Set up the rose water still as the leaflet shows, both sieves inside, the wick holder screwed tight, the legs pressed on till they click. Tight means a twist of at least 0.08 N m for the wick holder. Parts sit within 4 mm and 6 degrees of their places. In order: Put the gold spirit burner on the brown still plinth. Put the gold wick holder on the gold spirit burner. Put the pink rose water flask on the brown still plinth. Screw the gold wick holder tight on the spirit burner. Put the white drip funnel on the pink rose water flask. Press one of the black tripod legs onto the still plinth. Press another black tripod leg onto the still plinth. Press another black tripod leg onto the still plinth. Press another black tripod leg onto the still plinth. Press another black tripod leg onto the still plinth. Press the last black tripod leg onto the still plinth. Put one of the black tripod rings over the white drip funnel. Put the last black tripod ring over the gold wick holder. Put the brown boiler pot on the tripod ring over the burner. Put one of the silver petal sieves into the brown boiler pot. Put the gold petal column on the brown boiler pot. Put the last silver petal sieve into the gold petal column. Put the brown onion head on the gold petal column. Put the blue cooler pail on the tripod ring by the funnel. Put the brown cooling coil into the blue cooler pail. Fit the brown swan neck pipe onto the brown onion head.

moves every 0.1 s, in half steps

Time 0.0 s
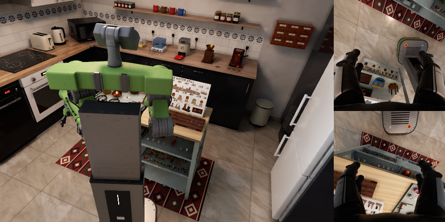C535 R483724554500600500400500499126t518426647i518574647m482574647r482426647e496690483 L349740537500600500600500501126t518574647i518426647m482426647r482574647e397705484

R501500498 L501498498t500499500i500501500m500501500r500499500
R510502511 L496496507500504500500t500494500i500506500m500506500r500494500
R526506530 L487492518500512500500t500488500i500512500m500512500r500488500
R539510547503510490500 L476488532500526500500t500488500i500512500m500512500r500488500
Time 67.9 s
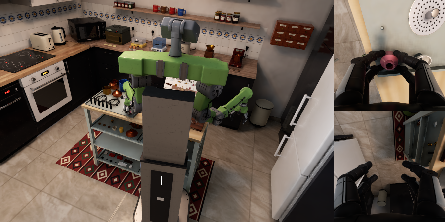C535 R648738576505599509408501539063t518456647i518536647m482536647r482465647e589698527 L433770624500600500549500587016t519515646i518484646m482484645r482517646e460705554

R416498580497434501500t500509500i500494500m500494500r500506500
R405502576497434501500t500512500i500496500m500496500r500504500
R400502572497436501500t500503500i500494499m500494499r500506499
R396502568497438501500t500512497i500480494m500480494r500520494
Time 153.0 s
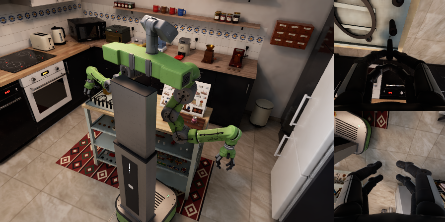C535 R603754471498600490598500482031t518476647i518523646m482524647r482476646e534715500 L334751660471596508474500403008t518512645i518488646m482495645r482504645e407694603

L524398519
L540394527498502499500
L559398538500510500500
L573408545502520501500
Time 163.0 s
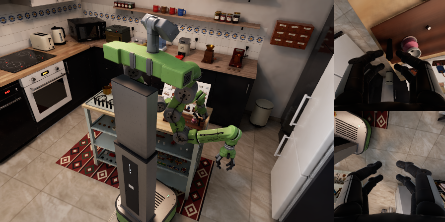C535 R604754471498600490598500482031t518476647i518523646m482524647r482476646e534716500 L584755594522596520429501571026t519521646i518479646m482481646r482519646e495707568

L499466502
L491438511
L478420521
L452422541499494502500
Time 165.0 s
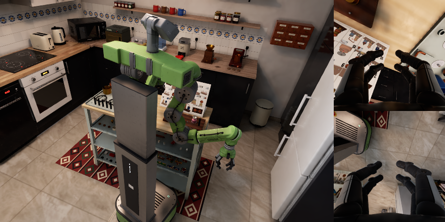C535 R603754471498600491598500482031t518476647i518523646m482524647r482476646e534716500 L490728650508597522401509492026t519520647i518479646m482479647r482520646e461707578

L372502541494470494500
Re509502496 L372504537494470494500e468486495
L370504533494470494500
L367504529494470494500
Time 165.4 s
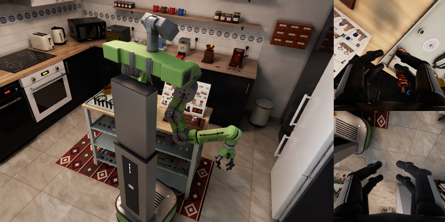C535 R604754471498600490598500482031t518476647i518523646m482524647r482476646e534716500 L464728657509598519405514471026t519520647i518479646m482479647r482520646e454704580

L368504528494470494500
L368506525492470493500
L367506522494470491500
L367506518494470494500
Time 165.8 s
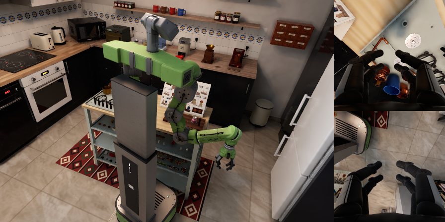C535 R604754471498600490598500482031t518476647i518523646m482524647r482476646e534716500 L437728661512598517415519451026t519520647i518479646m482479647r482520646e446702585

L367508515495468497500
L367510510493468500500
L368510509493468503500
L370510505495468509500
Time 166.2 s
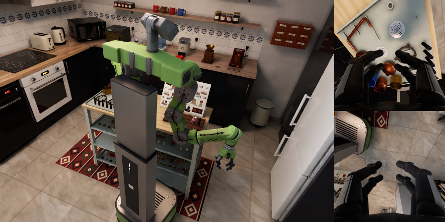C535 R604754471498600490598500482031t518476647i518523646m482524647r482476646e534716500 L409729662509599514428516432026t519520647i518479646m482479647r482520646e436699592

L368512502494468510500
L368512497494468510500
L369514495494468510500
L369518493494466510500
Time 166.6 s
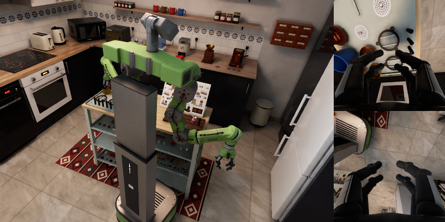C535 R604754471498600490598500482031t518476647i518523646m482524647r482476646e535716500 L382730660500599511445509417026t519520647i518479646m482479647r482520646e425696597

L369520493492462509500
L370526491491460511500
L371534492493458512500
L383546492494466510500
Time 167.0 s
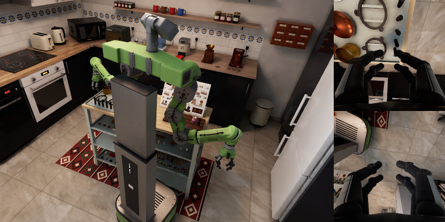C535 R604754471498600490598500482031t518476647i518523646m482524647r482476646e535716500 L356736657493600504470501405026t519520647i518479646m482479647r482520646e413691602

L404558496498482508500
L434562497
L466560503
L485544505
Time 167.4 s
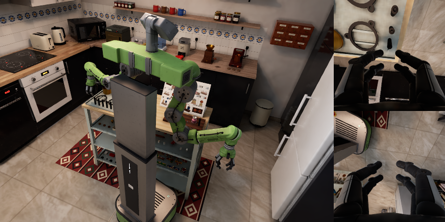C535 R603754471498600490598500482031t518476647i518523646m482524647r482476646e535716500 L344747656491600502474500403026t519520647i518479646m482479647r482520646e405688603

L496524507
hold
hold
hold
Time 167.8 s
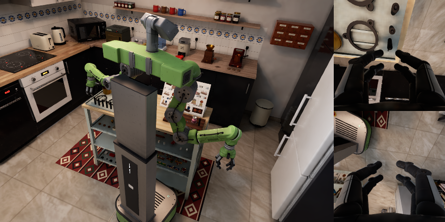C535 R604754471498600490598500482031t518476647i518523646m482524647r482476646e535716500 L344748656490599503474500403026t519520647i518479646m482479647r482520646e405688603

L497520505
L497536505
L497546505
L499546506
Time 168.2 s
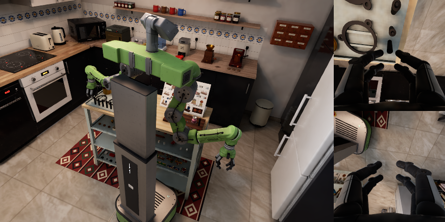C535 R604754471498600490598500482031t518476647i518523646m482524647r482476646e535716500 L344754656490599503474500403026t519520647i518479646m482479647r482520646e405689603

L499540506
L497534505
L497520505
hold
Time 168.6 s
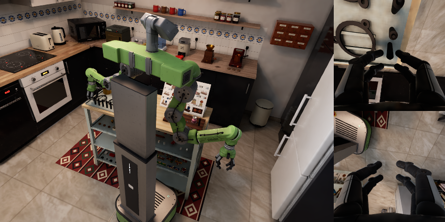C535 R604754471498600490598500482031t518476647i518523646m482524647r482476646e535716500 L345759656490599503474500403026t519520647i518479646m482479647r482520646e405689604

hold
Lt500497500i500502500m500503500r500497500
Lt500495500i500504500m500506500r500495500
hold
Lt500495500i500504500m500506499r500495500
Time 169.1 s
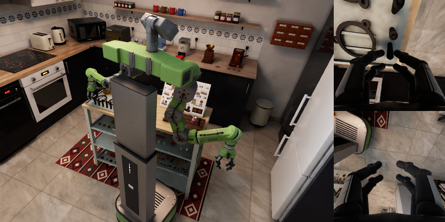C535 R604754471498600490598500482031t518476647i518523646m482524647r482476646e535716500 L345759656490599503474500403019t519516647i518482646m482484647r482516647e405689603

Lt500495500i500504500m500506499r500495500
Lt500495500i500504500m500505500r500495500
Lt500495500i500504500m500504500r500495500
Lt500501500i500499500m500504500r500495500
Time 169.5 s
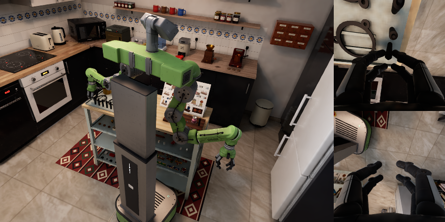C535 R604754471498600490598500482031t518476647i518523646m482524647r482476646e535716500 L345759656490599503474500403012t519512647i518484647m482489647r482511647e405689603

Lm500505500r500495500
Lm500505500r500495500
Lt500499500i500501500m500502500r500498500
Lt500487495i500517493m500515492r500484492
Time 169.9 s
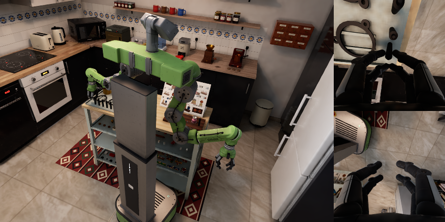C535 R604754471498600490598500482031t518476647i518523646m482524647r482476646e535716500 L345759656490599503474500403015t519514647i518483647m482493647r482507647e405689603

Lt500476488i500533483m500530481r500470480
Lt500469481i500542473m500539470r500461469
hold
Lr500462471
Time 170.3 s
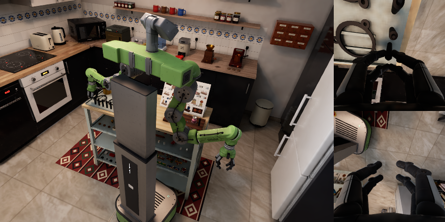C535 R604754471498600490598500482031t518476647i518523646m482524647r482476646e535716500 L345759656490599503474500403008t519510646i518486646m482495645r482505645e405689603

hold
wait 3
L494506506
hold
hold
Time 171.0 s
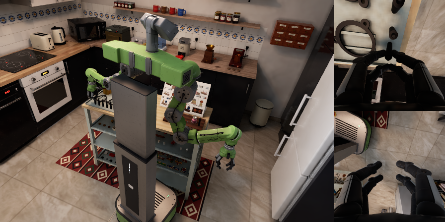C535 R604754471498600490598500482031t518476647i518523646m482524647r482476646e535716500 L344759656490599503474500404008t519510646i518486646m482495645r482504645e405689604

hold
L497486505
L498464503
L501436505
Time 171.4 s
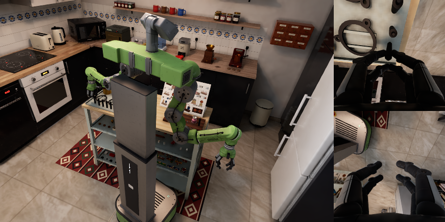C535 R603754471498600490598500482031t518476647i518523646m482524647r482476646e535716500 L344755656490599503474500404008t519510646i518486646m482495645r482504645e405689603

L509418508
L523398516
L539392524
L560400532498510496500
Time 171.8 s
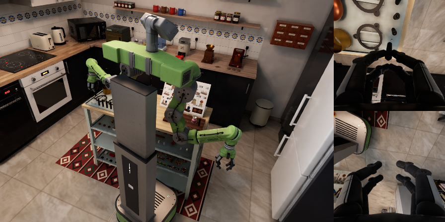C535 R604754471498600490598500482031t518476647i518523646m482524647r482476646e535716500 L349735658489599504474501404008t519510646i518486646m482495645r482504645e408688604

L579412539498520496500
L596432547498530496500
L604448552499536497500
L612468554498538496500
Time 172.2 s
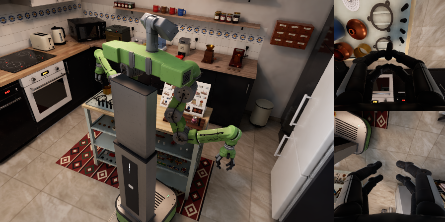C535 R604754471498600490598500482031t518476647i518523646m482524647r482476646e535716500 L368719666491599506456501410008t519510646i518486646m482495645r482504645e416685607

L618478553498536496500
L621488551498534496500
L622494546499534497500
L624500538499534497500
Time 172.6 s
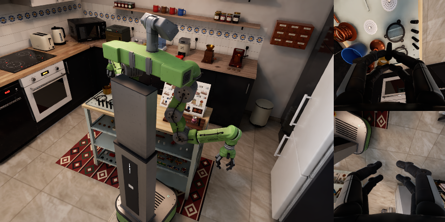C535 R604754471498600490598500482031t518476647i518523646m482524647r482476646e535716500 L393714675494600507435501424008t519510646i518486646m482495645r482504645e427684610

L626502528499532497500
L628506517499532497500
L629508508499530497500
L629512499499526497500
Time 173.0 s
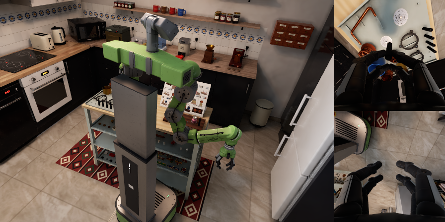C535 R604754471498600490598500482031t518476647i518523646m482524647r482476646e534716500 L420714678496600508420502440008t519510646i518486646m482495645r482504645e439686608

L626514493498524499500
L626518485497522501500
L626520478498520499500
L624522473500520500500
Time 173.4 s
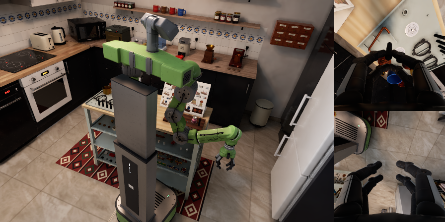C535 R604754471498600490598500482031t518476647i518523646m482524647r482476646e534716500 L446716674497600509411501454008t519510646i518486646m482495645r482504645e450689602

L621524466500520500500t499472483i501540473
L620526461497518501500
L619526458497518501500
L619526455498520499500
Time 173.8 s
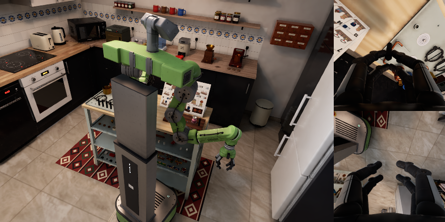C535 R604754471498600490598500482031t518476647i518523646m482524647r482476646e534716500 L471720665496600509406500466008t518510646i518486646m482495645r482504645e459693594

L619528455498520499500
L619528455498518499500
L619526455500520500500
L619526455500520500500
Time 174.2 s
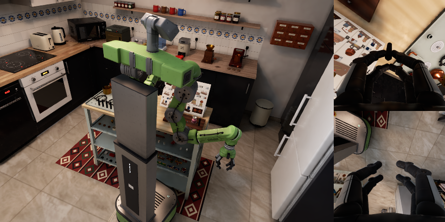C535 R604754471498600490598500482031t518476647i518523646m482524647r482476646e534716500 L496725655497599510402499480008t518510646i518486646m482495645r482504645e467696589

L617526454498522499500
L617526454498524499500
L619526455498526499500
L619524455498526499500
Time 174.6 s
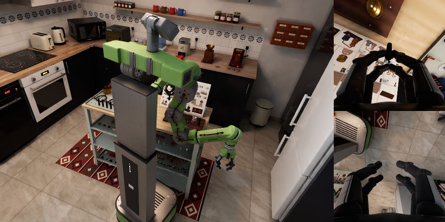C535 R604754471498600490598500482031t518476647i518523646m482524647r482476646e534716500 L520729644498600510400498496008t518510646i518486646m482495645r482504645e476699587

L619524455499528497500
L620524453499530497500
L618526452499532497500
L618526452499536497500
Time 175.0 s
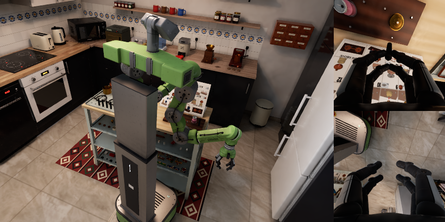C535 R604754471498600490598500482031t518476647i518523646m482524647r482476646e534716500 L545734634499600509402498517008t518510646i518486646m482495645r482504645e488700587

L617528454500540496500
L616532456500544496500
L609538459500544496500
L594546466500530496500
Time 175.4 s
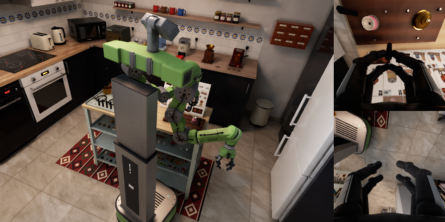C535 R604754471498600490598500482031t518476647i518523646m482524647r482476646e534716500 L569740624503600509411498545008t518510646i518486646m482495645r482504645e500697585

L569552474
L541552487
L515544498499500497500
L502528504
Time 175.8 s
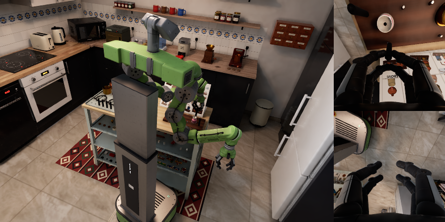C535 R604754471498600490598500482031t518476647i518523646m482524647r482476646e534716500 L579750619504600509413499550008t518510646i518486646m482495645r482504645e506694584

hold
hold
hold
hold
